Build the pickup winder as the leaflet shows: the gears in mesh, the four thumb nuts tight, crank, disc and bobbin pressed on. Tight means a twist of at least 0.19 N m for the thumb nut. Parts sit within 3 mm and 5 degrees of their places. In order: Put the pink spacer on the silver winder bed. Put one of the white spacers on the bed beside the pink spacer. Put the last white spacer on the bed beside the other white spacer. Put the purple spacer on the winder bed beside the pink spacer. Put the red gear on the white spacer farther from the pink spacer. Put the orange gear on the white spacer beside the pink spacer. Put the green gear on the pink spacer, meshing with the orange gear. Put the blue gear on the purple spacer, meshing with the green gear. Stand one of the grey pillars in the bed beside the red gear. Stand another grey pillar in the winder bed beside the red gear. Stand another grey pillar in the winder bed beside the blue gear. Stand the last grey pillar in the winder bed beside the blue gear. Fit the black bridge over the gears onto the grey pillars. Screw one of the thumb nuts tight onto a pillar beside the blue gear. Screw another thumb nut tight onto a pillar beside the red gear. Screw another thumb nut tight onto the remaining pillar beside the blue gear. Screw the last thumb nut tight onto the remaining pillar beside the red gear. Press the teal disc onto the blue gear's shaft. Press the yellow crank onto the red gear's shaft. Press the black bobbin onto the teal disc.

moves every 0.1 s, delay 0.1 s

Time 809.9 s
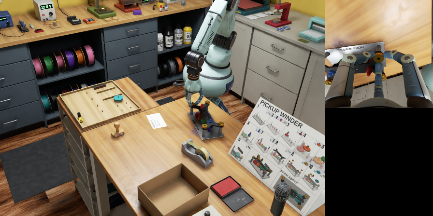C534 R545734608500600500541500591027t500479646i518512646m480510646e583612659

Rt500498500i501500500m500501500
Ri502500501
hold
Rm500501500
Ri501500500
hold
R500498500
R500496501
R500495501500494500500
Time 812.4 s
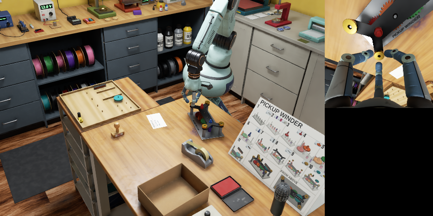C534 R545733609499600500423499436030t500477646i520512647m480512646e584611660

R500500500500446500500
R500500500500445500500
R500500500500446500500
R500500500500445500500
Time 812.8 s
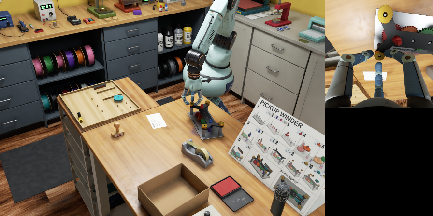C534 R545733609500600499503499400030t500477646i520512647m480512646e584611661

R500500500500445500500
R500500500500445500500
R500501500500445500500
R500501500500445500500
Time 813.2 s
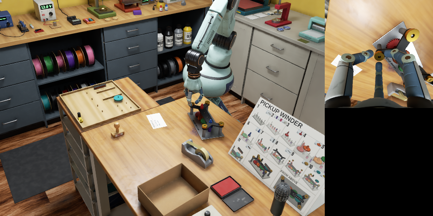C534 R545733609501600499568499427030t500477646i520512647m480512646e584611660

R500500500500446500500
R500499500500452501500
R500500500500462501500
R500502500500476500500
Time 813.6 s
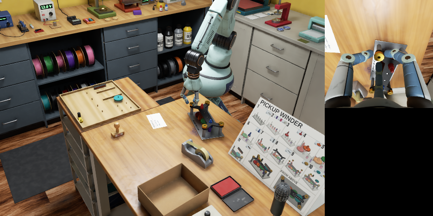C534 R545733609501600500600500503030t500477646i520512647m480512646e584612660

R500504500500490500500
R500504500
hold
hold
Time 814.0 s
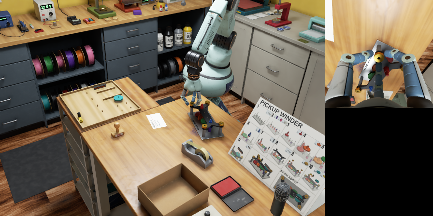C534 R545734609500600500598500518030t500477646i520512647m480512646e583612660

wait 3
Rt500505500i496498500m504498500
hold
Rt500505500i496497500m504498500
Rt500501500i499499500m501499500
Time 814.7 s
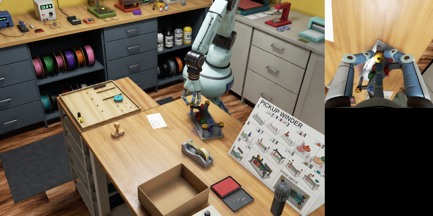C534 R545734609500600500598500518024t500481647i517510647m482511647e583612660

Rt500503498i495497497m505497497
Rt500507497i491495495m510494495
Rt500507497
R500500500
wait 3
R500500500500502500500
R500500500500511499500
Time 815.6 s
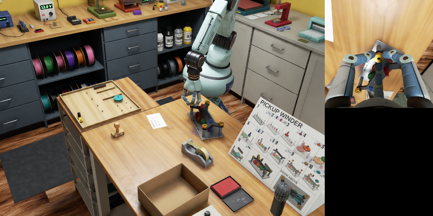C534 R545734609500600500598500517021t500482646i516509646m483510646e583612659

R500500500500523499500
R499500500500537500500
R500500500500548500500
R500500500500554500500
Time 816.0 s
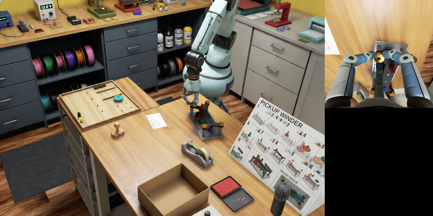C534 R545734609501600499594499466021t500482646i516508646m484511646e583612660

R499500500500555500500t500507496i489496495m509492494
R499500500500554500500t500508496i488495494m511491494
R500499500500555500500t500508496i487495494m511490494
R500499500500554500500
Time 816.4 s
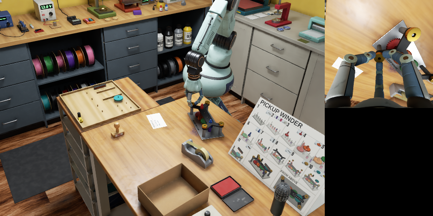C534 R545734609500600499548499412020t500483645i516509646m484511646e583612660

R499499500500555500500
R499499500500555500500
R499499500500554500500
R499499500500554500500
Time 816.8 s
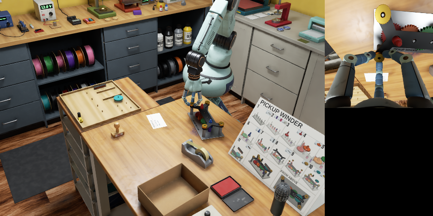C534 R545734609500600499469499405020t500483645i516509646m485510646e584612660

R499499500500555499500
R499500500500555499500
R499500500500554500500t500509496i486496494m509491494
R499499501501554500500
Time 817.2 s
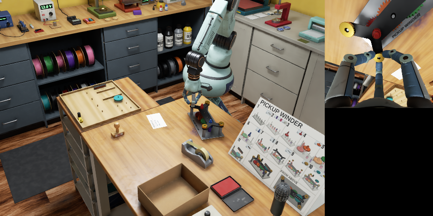C534 R545734609500600500405500468020t500482646i516508646m485509646e583612659

R499499501501554500500
R499500501500555500500
R499499501500554500500
R499499501500554500500
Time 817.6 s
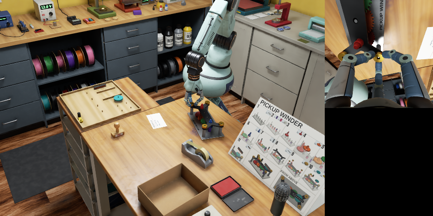C534 R545734608500600500407500537020t500481646i516508646m484509646e583612659

R499500500500555500500
R500499501500555500500
R500499501501554500500i489496495m512493494
R500500501501555500500
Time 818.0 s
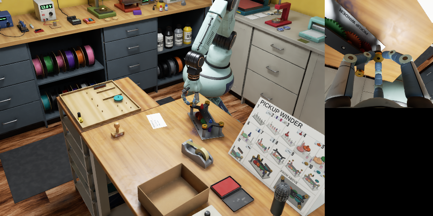C534 R545734609501600500464500593020t500481646i515509646m483508646e583612659

R500499501500553500500
R500499501500544500500
R500500500500531500500
R500500500500517500500
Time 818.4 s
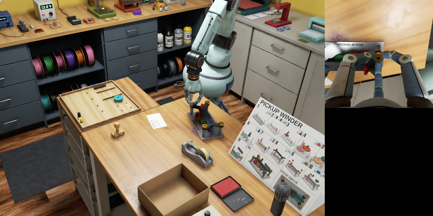C534 R545734609501600500533500595020t500482646i515509646m483509646e583612659

Rt500506497i493498497m508494496
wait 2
Rt500503499i496499499m504497498
Rt500501500i499500500m501500500
Rt500498500i502501500m498501500
Rt500497500i502501500m498501500
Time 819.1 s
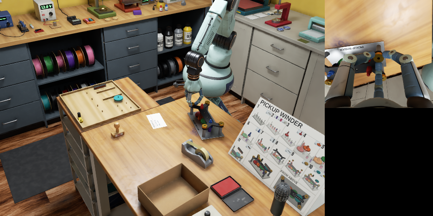C534 R545734609501600500542500591023t500480646i516509646m482510647e583612659

hold
Rt500499500
Ri502501500
Rt500499500i502501500m499501500
Ri502501500
Ri502501500
hold
R500498500t500499500
R500495500
